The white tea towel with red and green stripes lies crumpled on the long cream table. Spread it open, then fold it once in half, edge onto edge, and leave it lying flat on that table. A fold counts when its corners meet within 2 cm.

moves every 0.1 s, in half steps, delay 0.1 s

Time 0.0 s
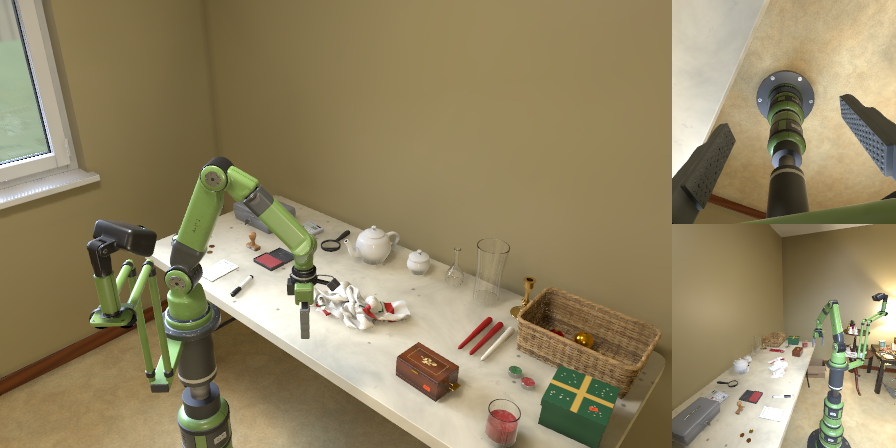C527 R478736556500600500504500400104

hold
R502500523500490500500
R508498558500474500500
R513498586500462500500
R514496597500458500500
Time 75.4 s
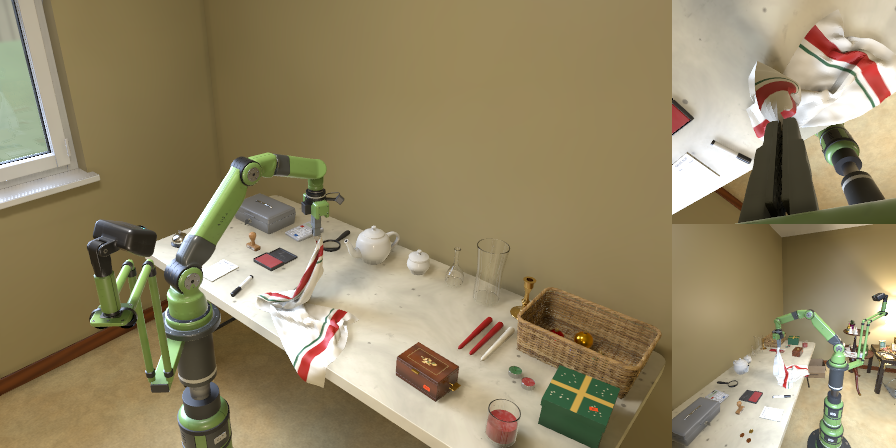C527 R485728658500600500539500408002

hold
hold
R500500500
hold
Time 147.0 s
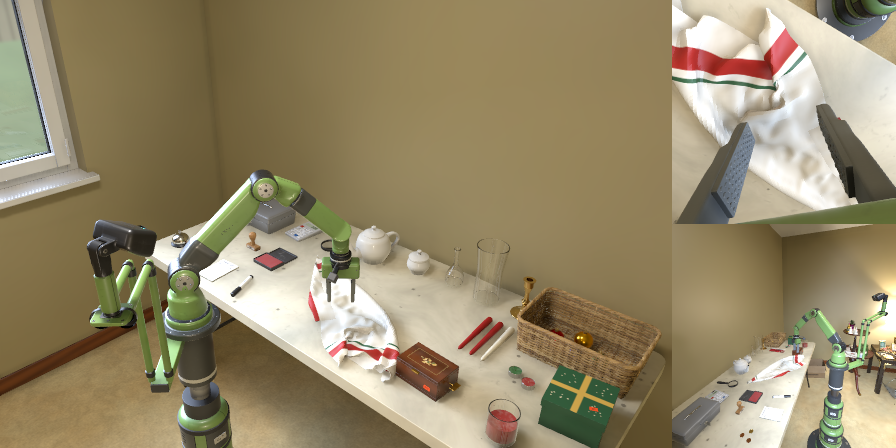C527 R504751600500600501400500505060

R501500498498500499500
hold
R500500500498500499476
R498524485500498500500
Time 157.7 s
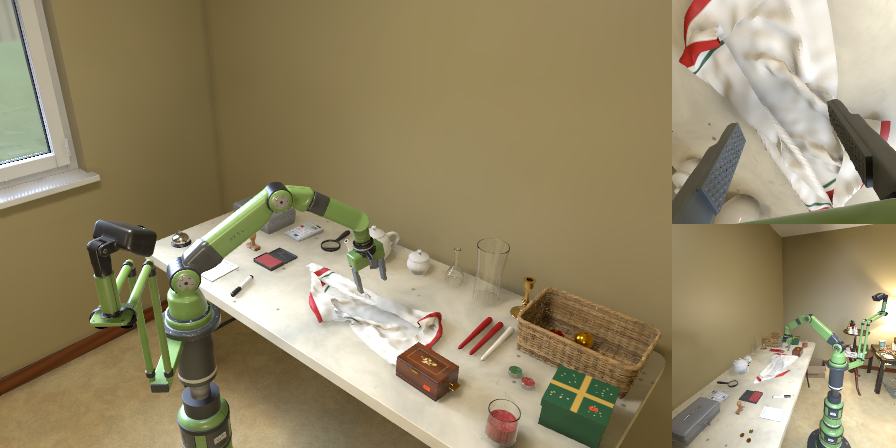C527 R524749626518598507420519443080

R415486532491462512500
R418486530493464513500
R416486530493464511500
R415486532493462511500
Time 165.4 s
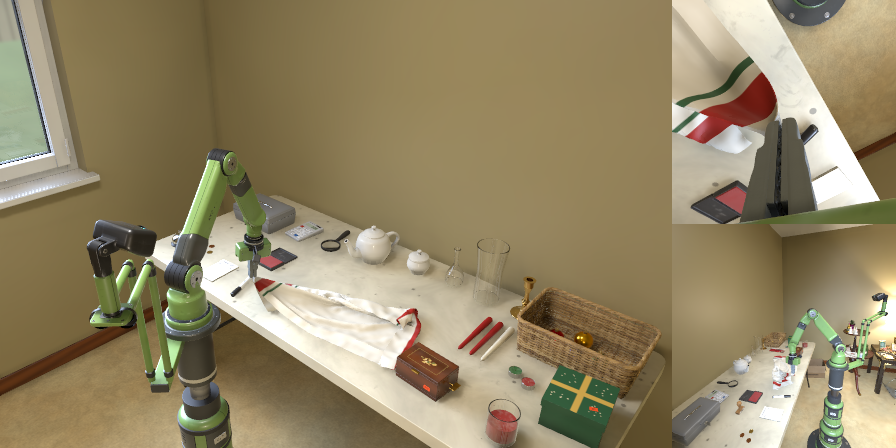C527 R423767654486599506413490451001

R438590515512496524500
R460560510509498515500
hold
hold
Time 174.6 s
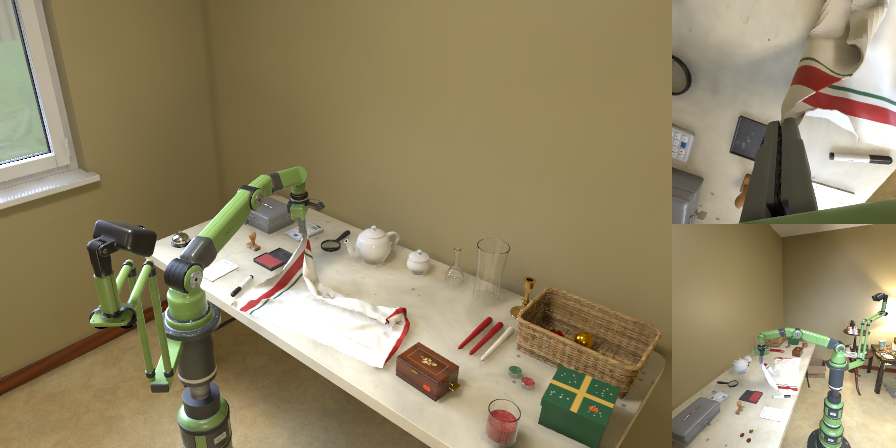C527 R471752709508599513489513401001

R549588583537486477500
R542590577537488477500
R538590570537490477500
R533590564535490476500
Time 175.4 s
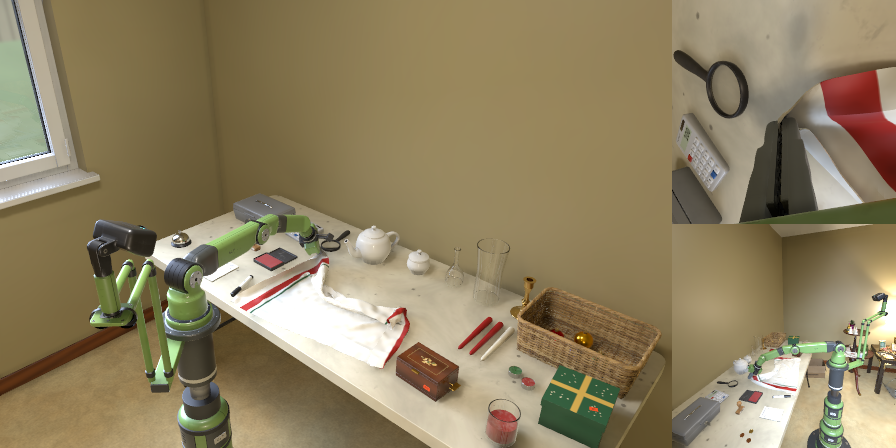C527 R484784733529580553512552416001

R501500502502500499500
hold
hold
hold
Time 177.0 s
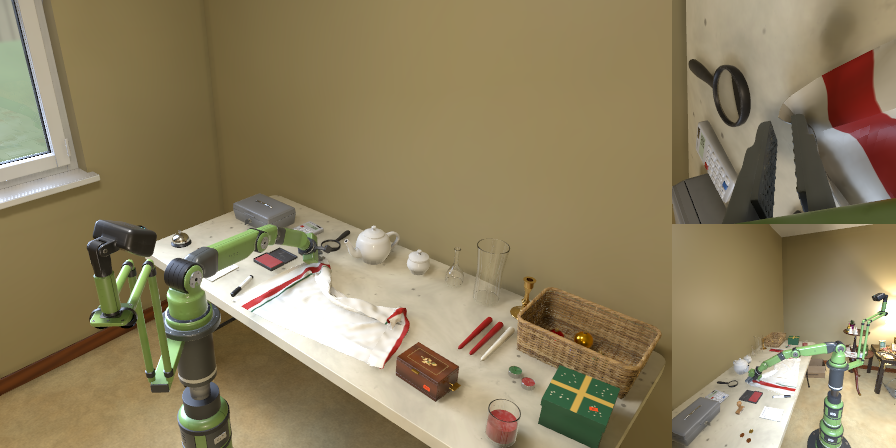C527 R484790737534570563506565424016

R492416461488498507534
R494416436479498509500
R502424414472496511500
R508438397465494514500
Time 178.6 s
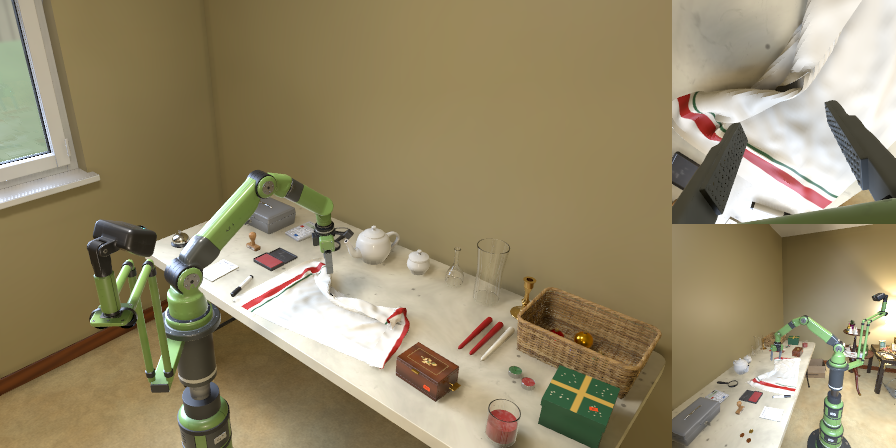C527 R493755658507599512515511402076

R527494381493488502500
R527494381493486502500
R525494380493486502500
R525494380493488502500
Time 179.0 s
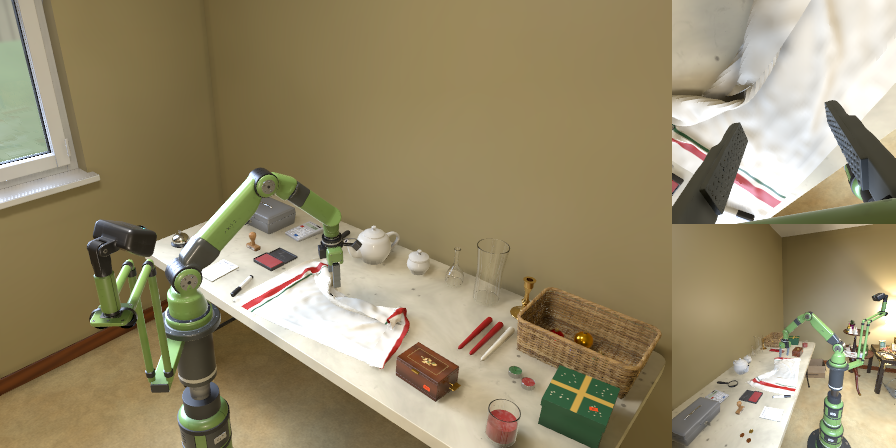C527 R499754635504599509524508403076

R524494382494488500500
R527494381494488500500
R525494378493486502500
R525492380493488502500
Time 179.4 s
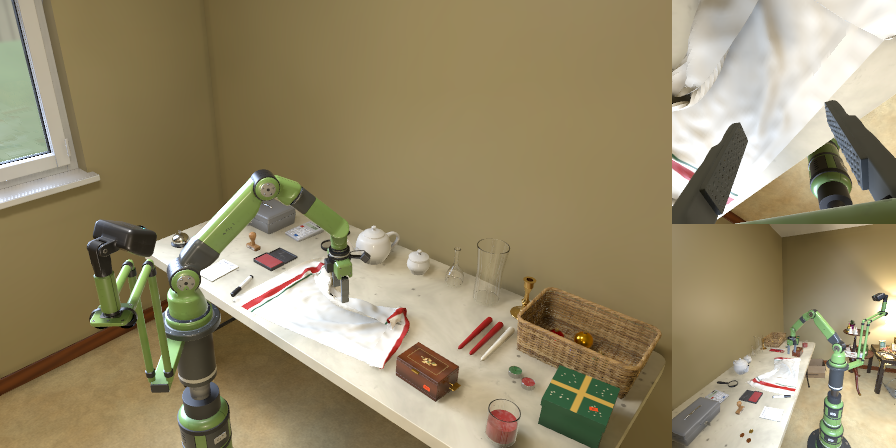C527 R504753611503600506532505405076

R524492382493488502500
R526494383494488500500
R526494383496486501500
R525494380495486503500
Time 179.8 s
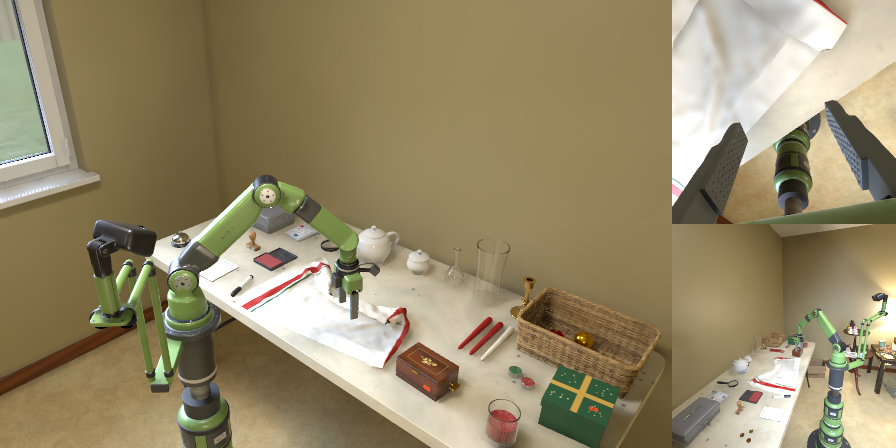C527 R509751587502600502540502408076

R521494402495490503500
R510498445
hold
R500500500498500499500
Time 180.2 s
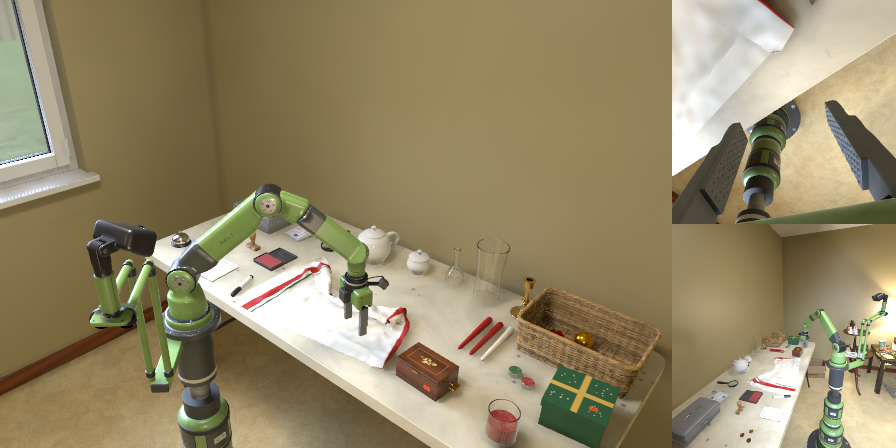C527 R512750571500600501545501411076

hold
R502502501498502499460
R506510502500514500460
R510520503500530500460
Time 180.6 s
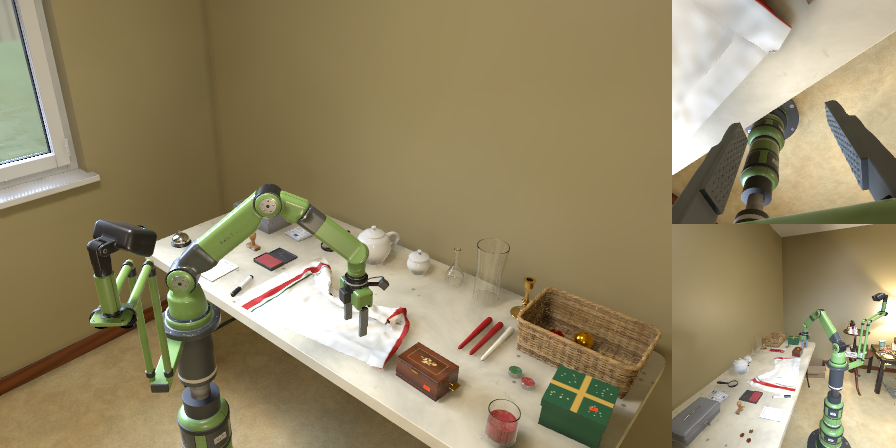C527 R512751571500600500544500410076

R511526505502538501500
R509528506500540500460
R511526507501542498472
R511526507501542498500
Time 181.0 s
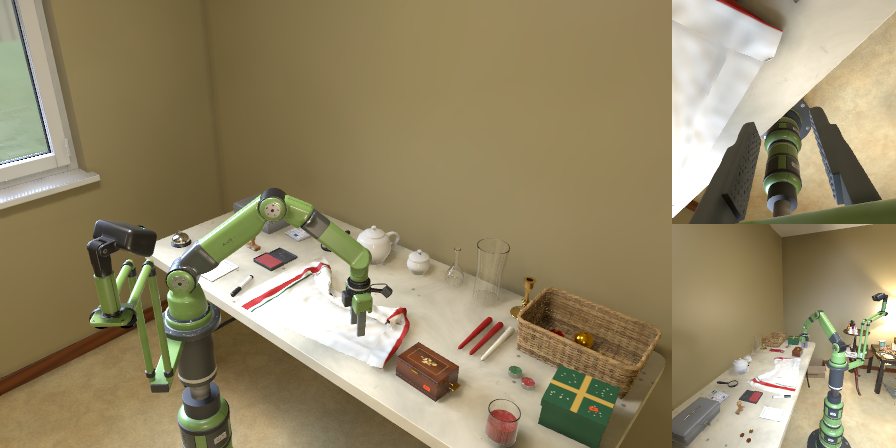C527 R514755572500600500524500403040

R511526505500540500500
R509526506500540500500
R509524506500540500500
R511524507500542500500
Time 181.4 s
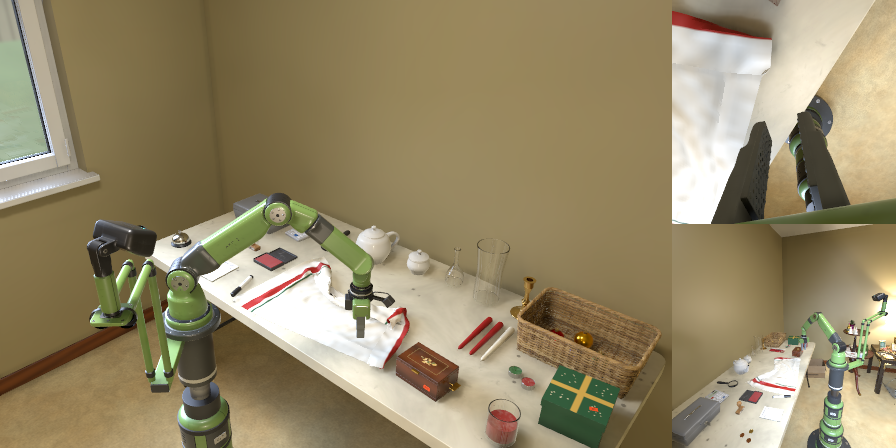C527 R516761574500600500492500400026

R511526505500542500500
R511526505500540500500
R511526507501540498500
R511524507501540498500
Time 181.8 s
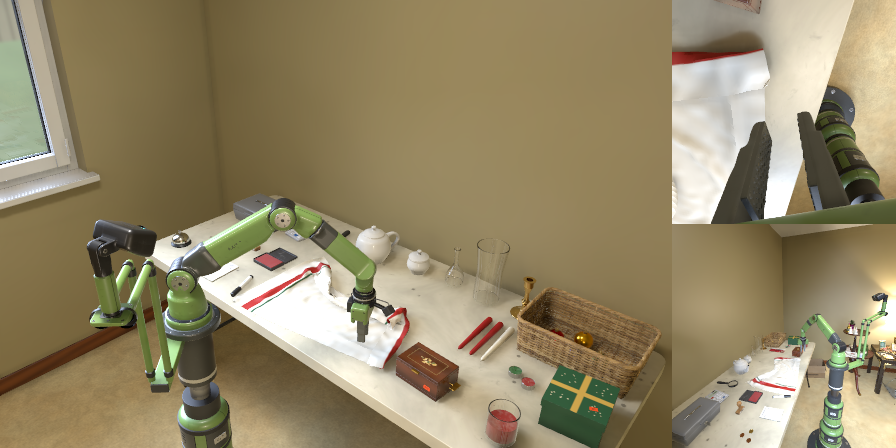C527 R519766575500600500464500407026

R509524506500540500500
R511524507500540500500
R511526507500540500500
R511526505500540500500
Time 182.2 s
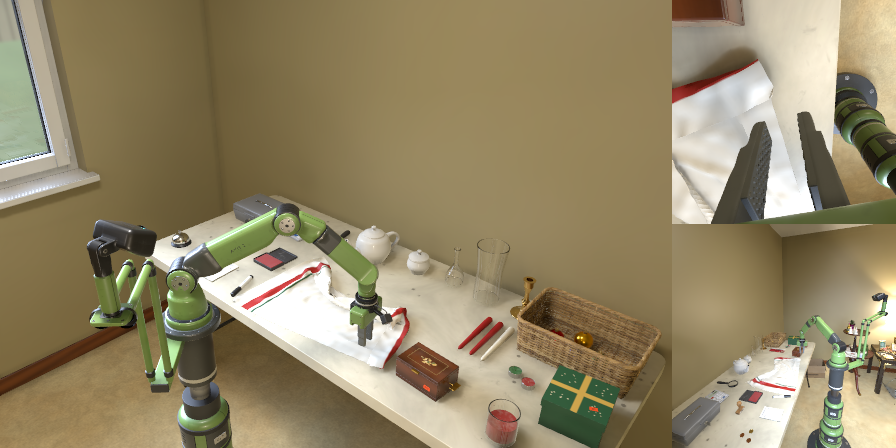C527 R520770576500600500442500418026

R509526504500542500500
R511526507500542500500
R511526507501540498500
R511528507501540498500
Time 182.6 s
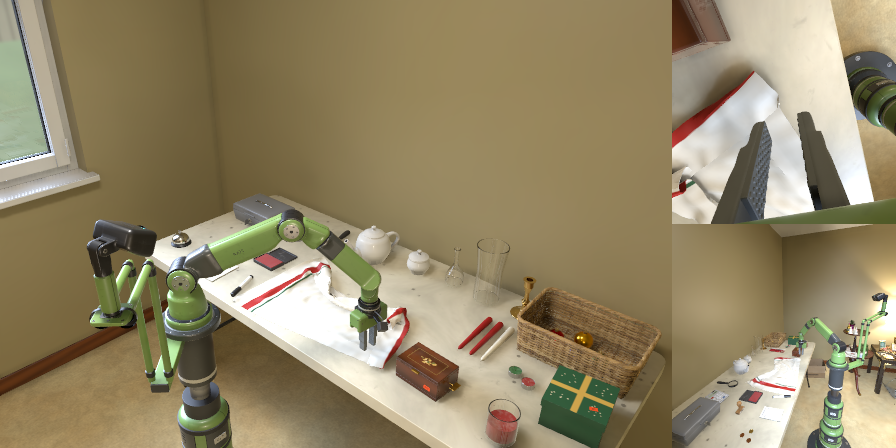C527 R523776577500600500419500441026

R509536504500540500500
R509544504500538500500
R507554504500526500500
R503560503500514500500
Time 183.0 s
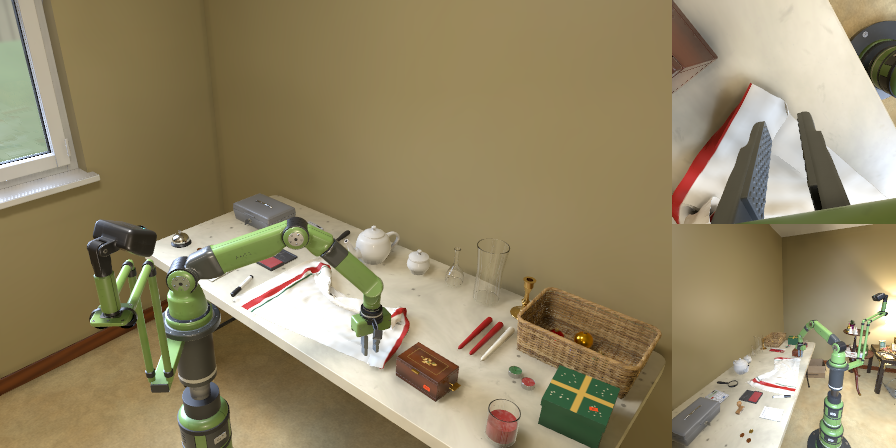C527 R524783578500600500408500462026

R502554501
R500542500501500498494
R504524501
R506510502500500500487
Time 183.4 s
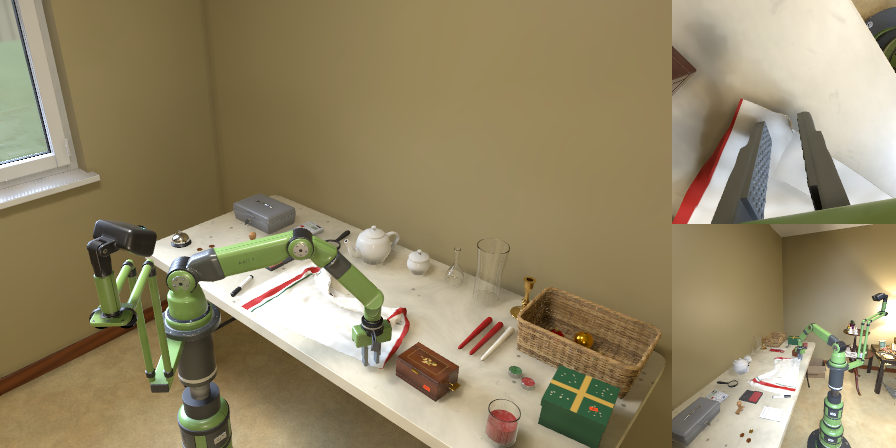C527 R525794579500600500406500467026

R508504502
R508504502500500500493
R507504504500500500494
R510502503
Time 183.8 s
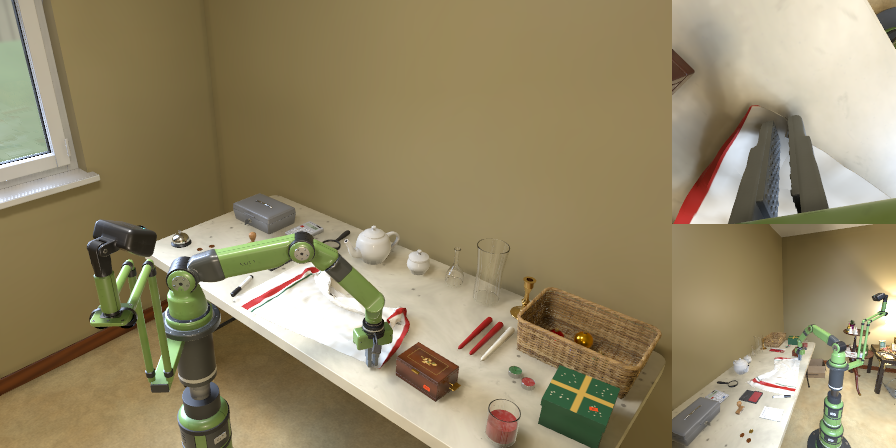C527 R526795579500600500405500467003

R508504502500500500495
R506504502
R503504503
hold
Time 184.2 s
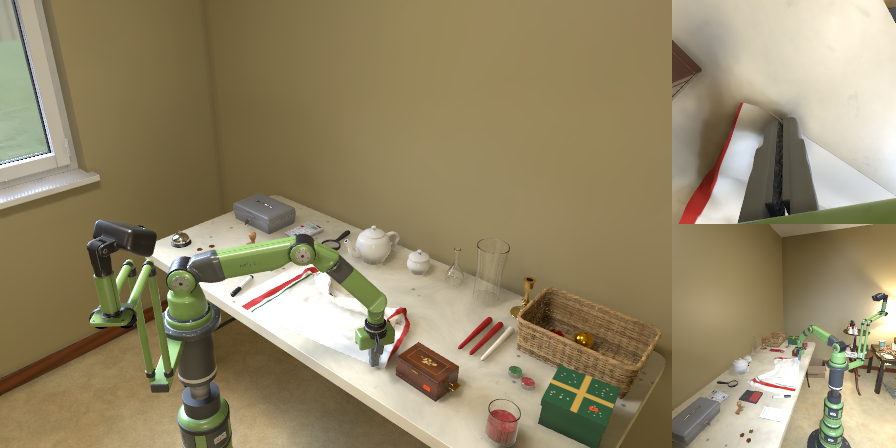C527 R528795580500600500405500468002

R500502500
hold
R500502500
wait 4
R503476490500514500500
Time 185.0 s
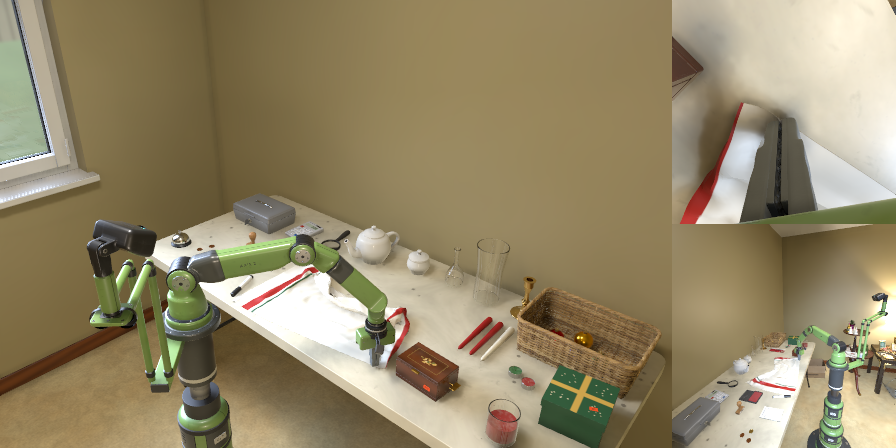C527 R528795580500600500405500467001

R503450482500528500500
R502434476500536500500
R500432477500538500500
R500430477500538500500
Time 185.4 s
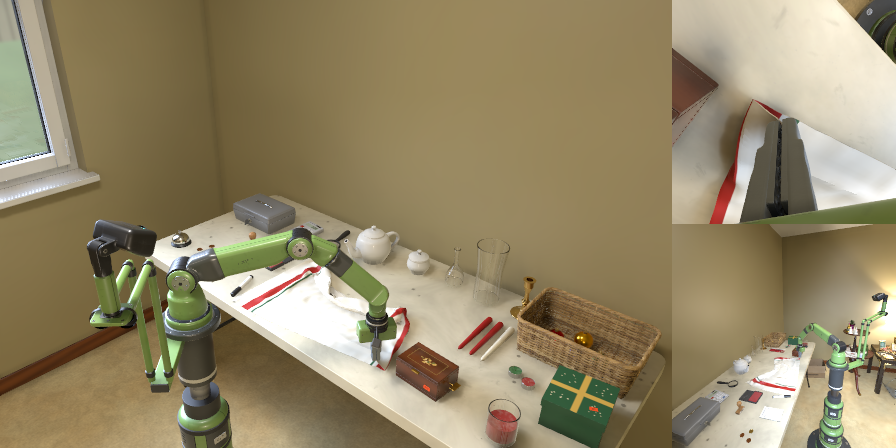C527 R528784576501600500401501489001

R499436481500534500500
R499458487500522500500
hold
hold
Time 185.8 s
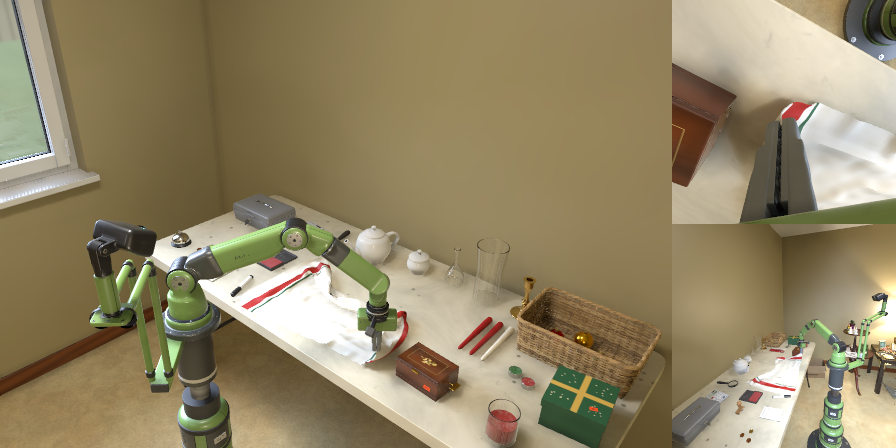C527 R528775573501600500400501505001

hold
hold
R503504488506514502500
R504506476510528501500
R504508470514538502500
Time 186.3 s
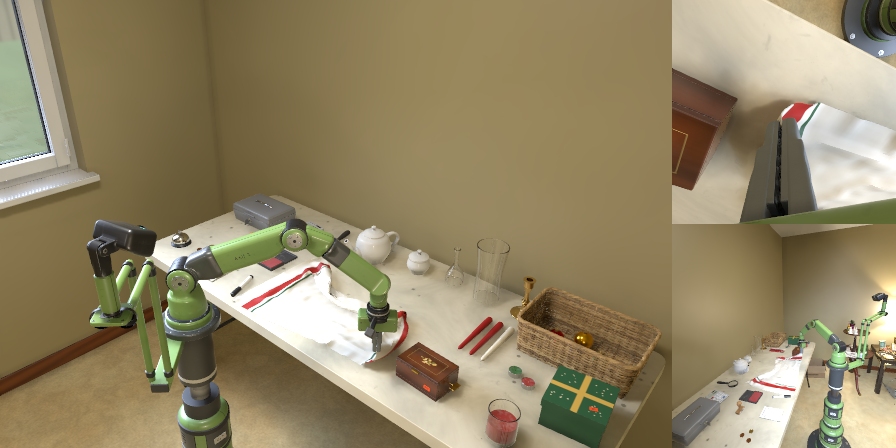C527 R528776572500600502401500511001

R503506472514538504500
R503508472514536504500
R504510470514536504500
R505516466515536504500
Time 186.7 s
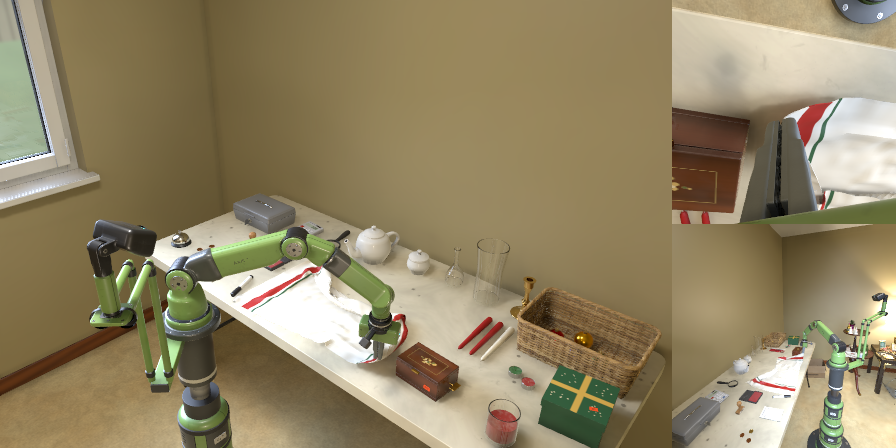C527 R529777565500599513408495538001

R505520466515536506500
R502526468517534506500
R500532467517534506500
R500540467517534506500
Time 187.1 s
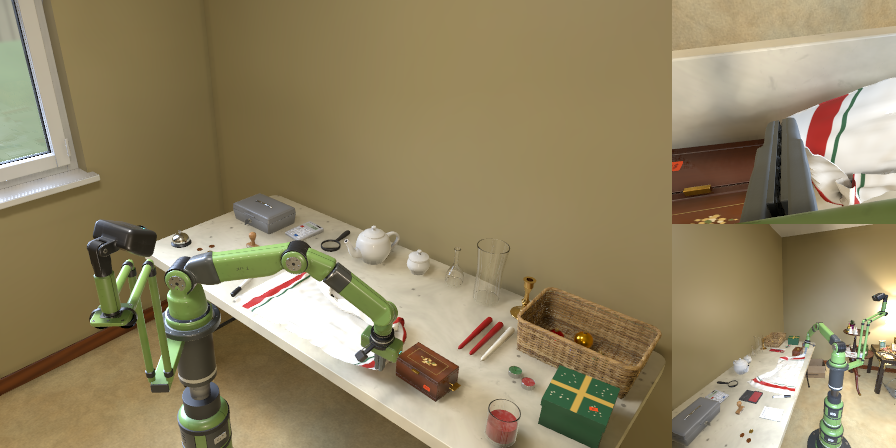C527 R530782558500597524420486558001

R502542469517534506500
R502546469519534507500
R501542471519532507500
R499528481511520505500
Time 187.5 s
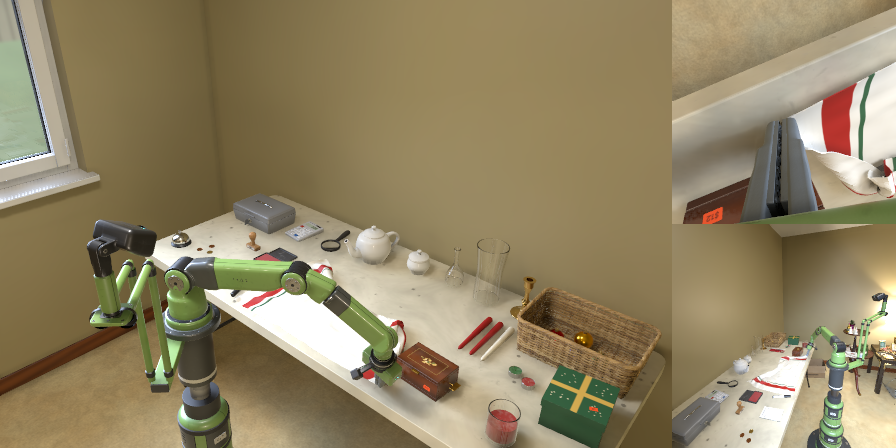C527 R530791552502593536436474572001

R500512492
R501502498500502500500
hold
hold
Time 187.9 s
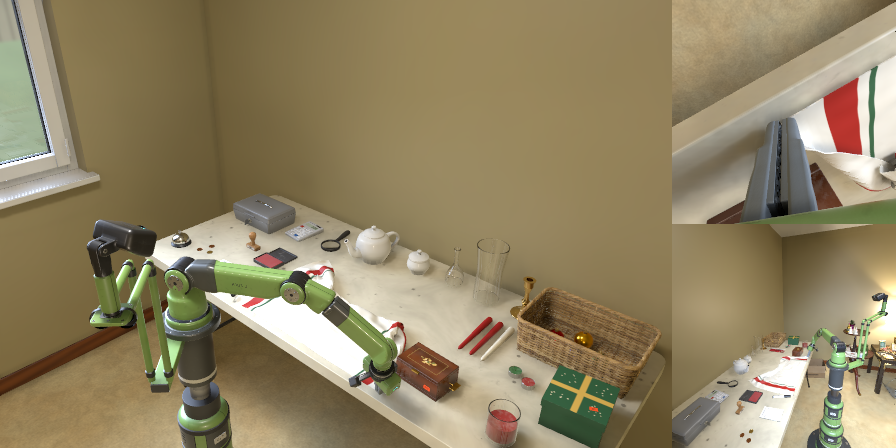C527 R530793551503593537439472574001

hold
R502502501500500500515
R502496499
R502458494
R500414492498498499540
